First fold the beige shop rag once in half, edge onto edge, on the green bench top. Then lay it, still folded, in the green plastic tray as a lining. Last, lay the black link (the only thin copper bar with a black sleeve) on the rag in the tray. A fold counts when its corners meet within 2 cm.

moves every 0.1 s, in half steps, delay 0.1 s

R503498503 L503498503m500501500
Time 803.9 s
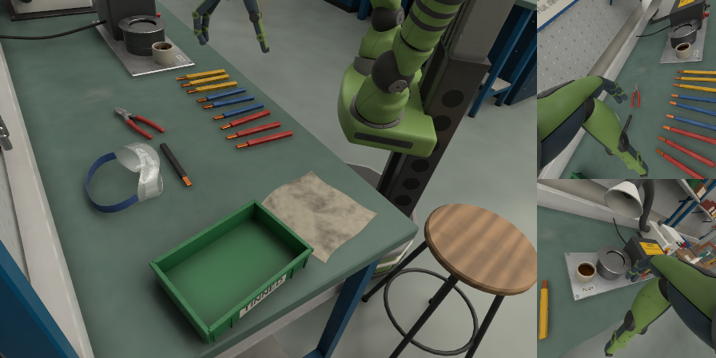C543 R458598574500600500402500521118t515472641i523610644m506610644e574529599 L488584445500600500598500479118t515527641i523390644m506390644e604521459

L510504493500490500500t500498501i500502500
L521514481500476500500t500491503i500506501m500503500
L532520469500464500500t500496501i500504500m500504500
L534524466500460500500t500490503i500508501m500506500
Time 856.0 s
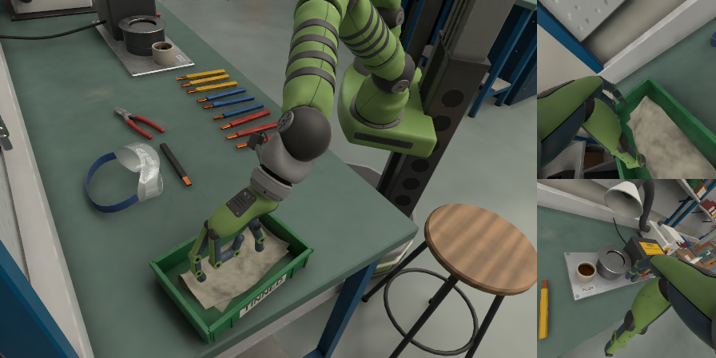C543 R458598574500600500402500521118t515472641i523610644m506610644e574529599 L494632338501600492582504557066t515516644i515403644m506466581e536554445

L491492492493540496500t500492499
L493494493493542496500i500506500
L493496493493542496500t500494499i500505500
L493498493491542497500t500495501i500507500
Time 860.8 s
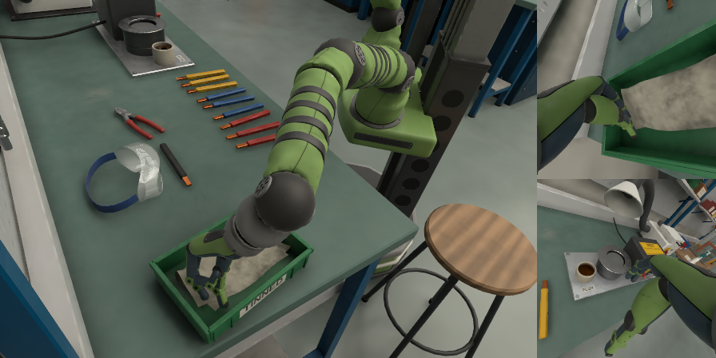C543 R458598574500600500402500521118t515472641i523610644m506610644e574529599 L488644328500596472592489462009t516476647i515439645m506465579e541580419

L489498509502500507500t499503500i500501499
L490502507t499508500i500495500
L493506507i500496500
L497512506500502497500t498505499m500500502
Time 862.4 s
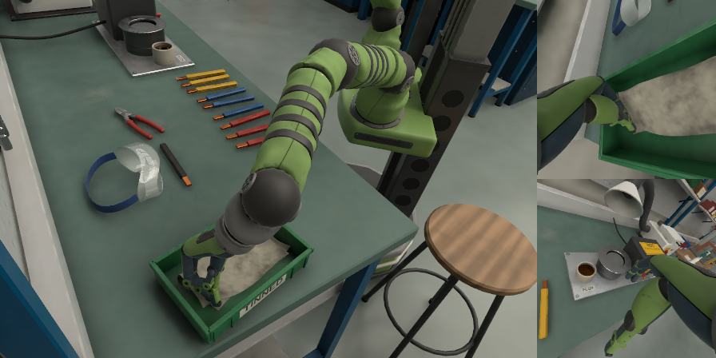C543 R458598574500600500402500521118t515472641i523610644m506610644e574529599 L487647328506595470591482463000t516465647i516453639m507465577e538581421

Lt498512499
Lt498513499
Lt498508499i499494502m500501502
Lt499502500i500494503
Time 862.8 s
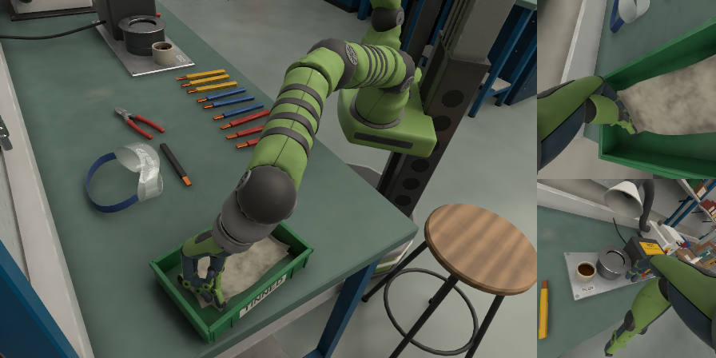C543 R458598574500600500402500521118t515472641i523610644m506610644e574529599 L488647328509595469591480464001t516473646i516449642m506465578e537581421

Lt499500500i499494503m500501502
L501498501t499499500i499493503
Li499492503
hold
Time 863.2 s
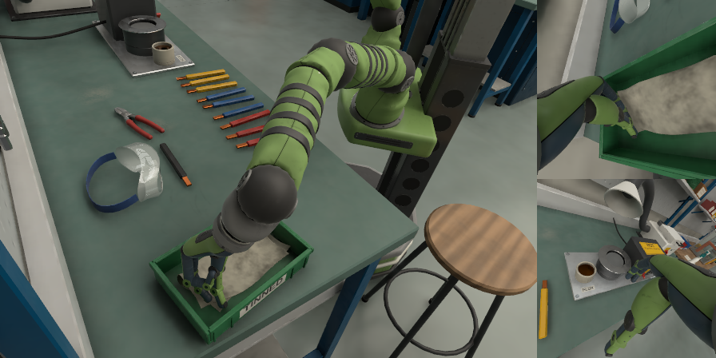C543 R458598574500600500402500521118t515472641i523610644m506610644e574529599 L488647328509595469591480464003t516474647i515447643m506466579e537581421

Li499493502
Li499493502
L501500501t499501500i499491502
L500494503500500503500i499491502
L499486504502500507500t499502500i500490502
L497486506505500513500t499505500i500488501
L497490506508500518500t499502500i500494500
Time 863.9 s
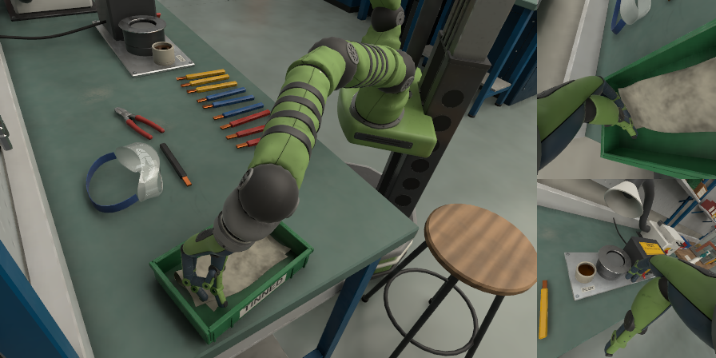C543 R458598574500600500402500521118t515472641i523610644m506610644e574529599 L487646328507595469591481464008t516475647i515439645m506466580e538580421

L496494504509500520500t499507500i500498499
L496496504508500521500t499506500i500502499
L497496503505500515500i500502499
L500498503
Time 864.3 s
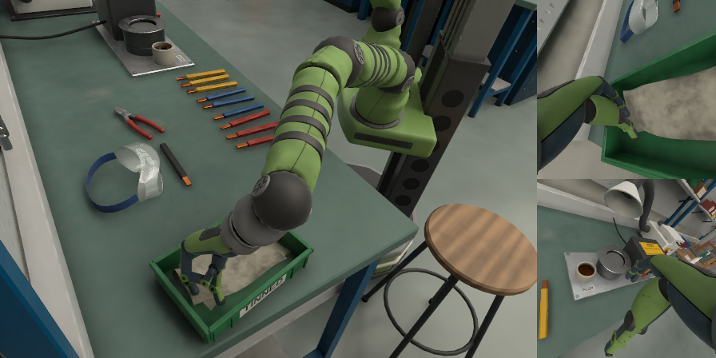C543 R458598574500600500402500521118t515472641i523610644m506610644e574529599 L485645329496596474593494463016t516481647i515433645m506467580e540579420

L501504501
L503510503500500497500
L503514503
L500512503t499501499m500499501
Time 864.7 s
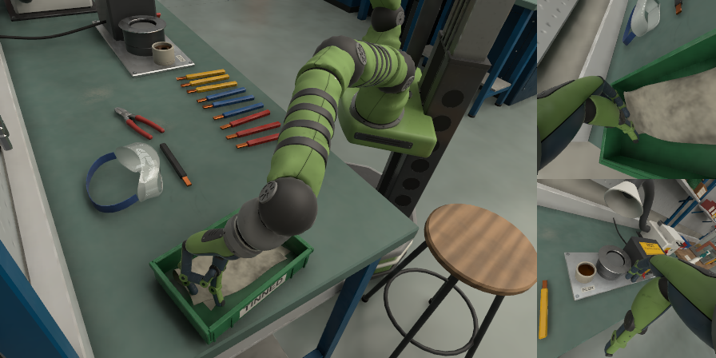C543 R458598574500600500402500521118t515472641i523610644m506610644e574529599 L485646330493597475593497463017t516483647i515434644m506467580e541579419

L501508501499500499500t498501500
Lt499501500
Lt498502500
L504506501m501500501
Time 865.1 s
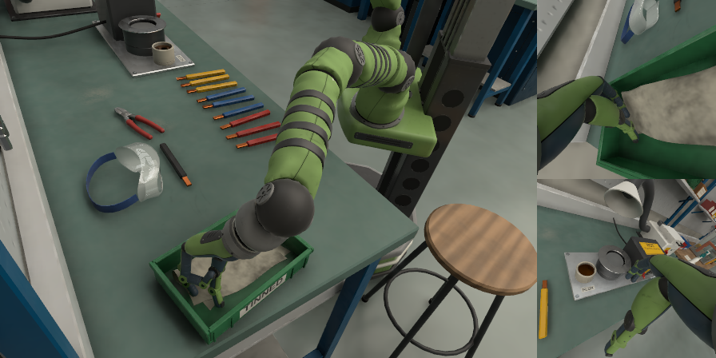C543 R458598574500600500402500521118t515472641i523610644m506610644e574529599 L485647330493596474593496463017t516483647i515435643m506467580e540579420

hold
Li501498501
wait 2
Lt497502500
L504498501t498501500
L504480501i500498501
L506464503501498499500t498502500i500496501
L507452504503490500500
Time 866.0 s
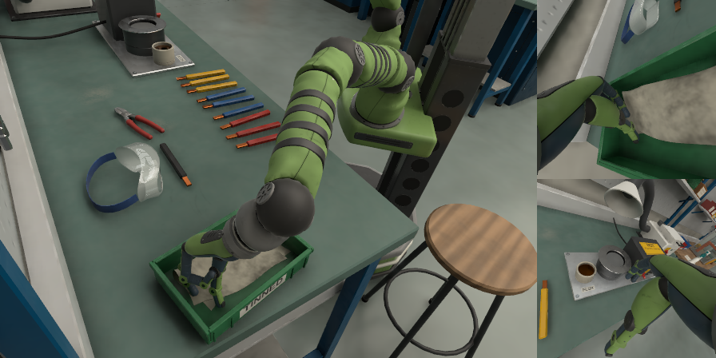C543 R458598574500600500402500521118t515472641i523610644m506610644e574529599 L485646330494597475593496463018t516483647i515434644m506467580e540579420

L512454508504480501500t498504500
L513462509507470501500i500499499
L517470511509462503500t498506499i500497499
L519474509510458504500
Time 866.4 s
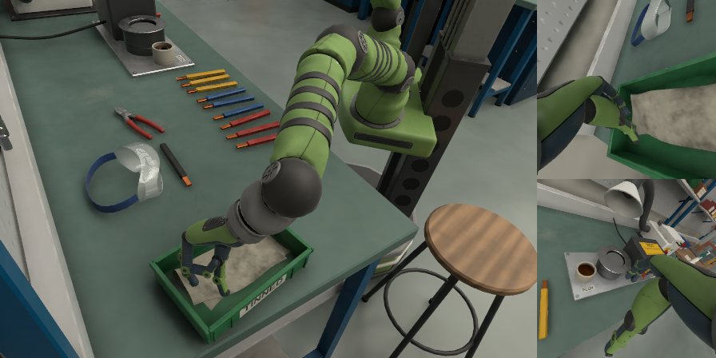C543 R458598574500600500402500521118t515472641i523610644m506610644e574529599 L486638331496597477596497474020t517485647i515431644m506468580e541573423

L519478509510458504500t499506499i500496500
L517484508509458503500
L514490508510460501500t498506499i500496500
L511494505510460501500t498505499m500499501
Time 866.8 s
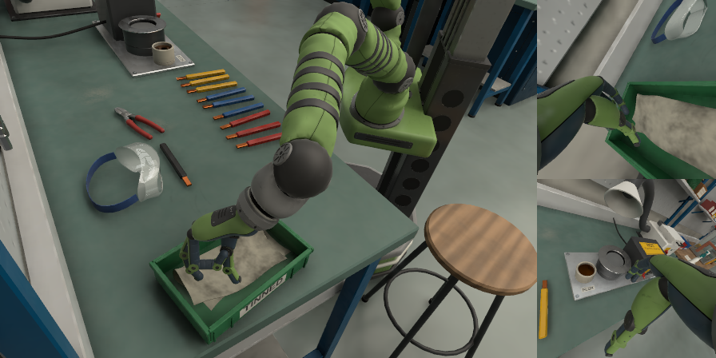C543 R458598574500600500402500521118t515472641i523610644m506610644e574529599 L490635332500598483600500501026t517489646i515427644m507468581e540566429

L511496505509458503500t498506499i500497500
L511498502509458503500i500498500
L513498504510458504500t499506498i500497500
L511502502510460504500t499505499i500497500m500499500
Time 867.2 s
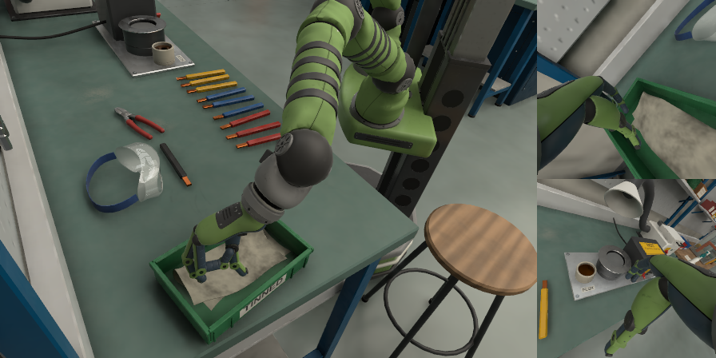C543 R458598574500600500402500521118t515472641i523610644m506610644e574529599 L492635333502599489596501529033t516493646i515424644m506467581e538562434

L511502502509460503500t499506499i500496500
L509504503509460503500
L509506503509462503500t499505499i500497500
L509514503507466501500
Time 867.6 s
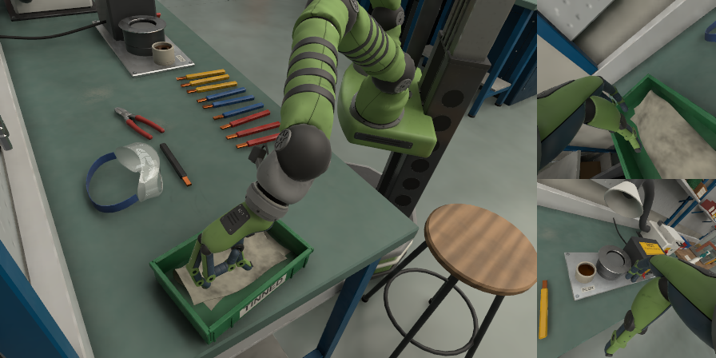C543 R458598574500600500402500521118t515472641i523610644m506610644e574529599 L493636334502600497585500553040t516498645i515420644m506467581e535561437

L507524501506476500500
L504534498503488500500
L501532499
L500520500
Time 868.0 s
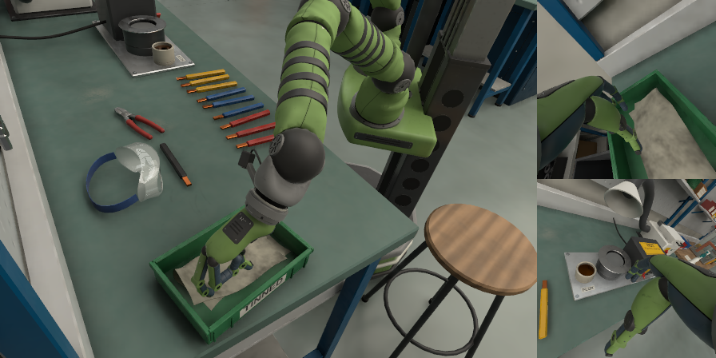C543 R458598574500600500402500521118t515472641i523610644m506610644e574529599 L494640334501600501574498567043t516500645i515418644m506467581e532563439

hold
hold
hold
L509504503500502500500
L511512505500504500500
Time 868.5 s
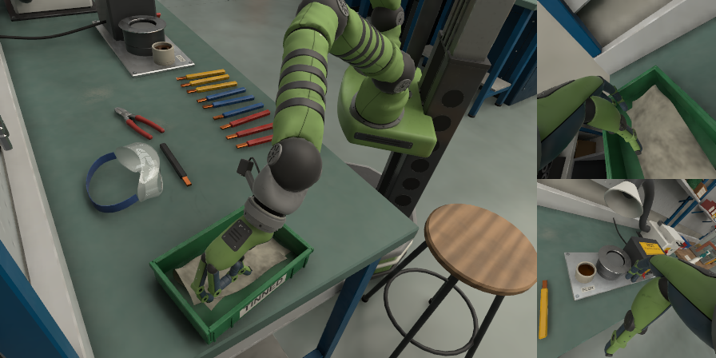C543 R458598574500600500402500521118t515472641i523610644m506610644e574529599 L494643334501600501574498567043t516500645i515418644m506466581e532564438

L513518504500504500500
L506516503500504500500
L501514501501502499500
L501510501
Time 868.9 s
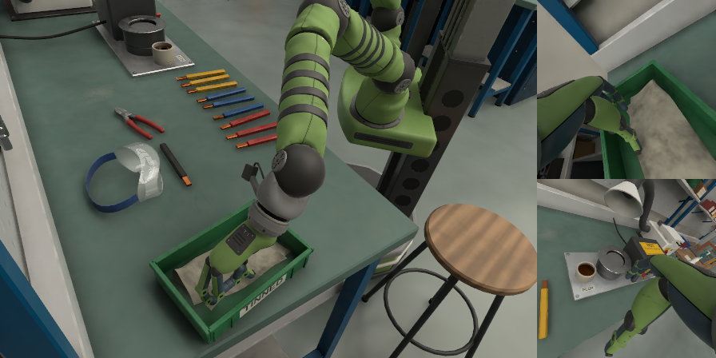C543 R458598574500600500402500521118t515472641i523610644m506610644e574529599 L495646334502600501576498565043t516500645i515418644m506466581e532565437

L501506501501500499500
L503506503t499502500i500497501
Lt499503500
L506506505500500500500t499504499i500496501
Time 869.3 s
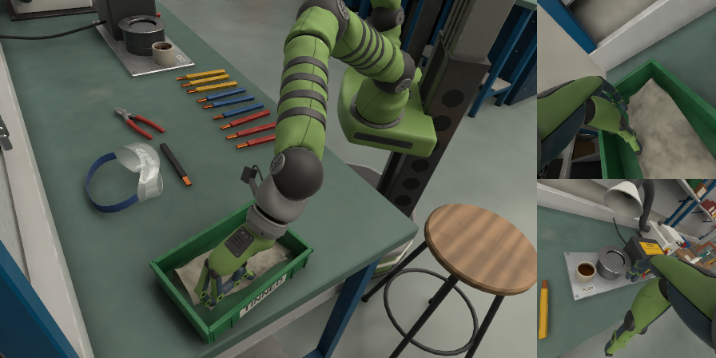C543 R458598574500600500402500521118t515472641i523610644m506610644e574529599 L495647334502600502576497565044t515501645i515418643m506466581e532566437

Lt499504499i500495501
L506508505500500500500t500504499i500493501
L506508505t500504499i500493501
L507506507t500504499i500492500
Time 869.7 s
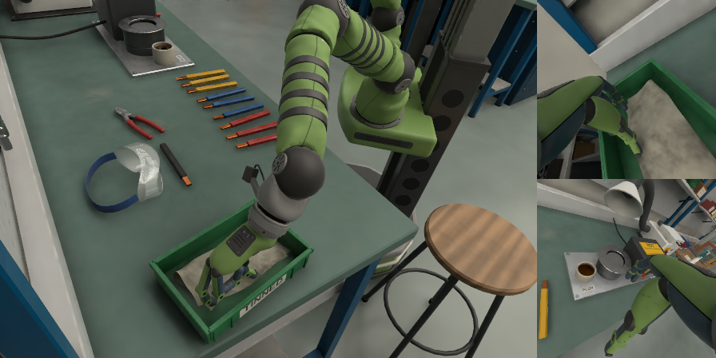C543 R458598574500600500402500521118t515472641i523610644m506610644e574529599 L496647334502600501576498565048t515505644i515416644m506466581e532565437

L506508505500500500500t500504499i500491500
L506508505t500504499i500491500
L506506505i500491500
L506506505t501504499i500490500
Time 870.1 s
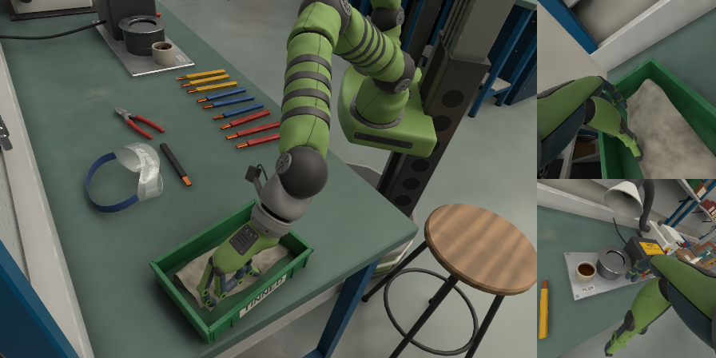C543 R458598574500600500402500521118t515472641i523610644m506610644e574529599 L496647335501600500576499565054t515508643i515412644m506466581e533564438

hold
L504506504t501504499i500491500
L504506507
L504506507500500500500t500504499i500493500
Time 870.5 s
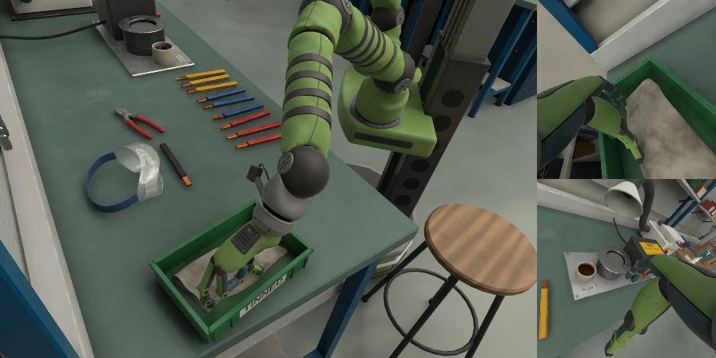C543 R458598574500600500402500521118t515472641i523610644m506610644e574529599 L497647335501600500576499565061t515512642i515405643m506466581e533563438

L506506505
Lt500502500i500497500
L504506504
Li501499500
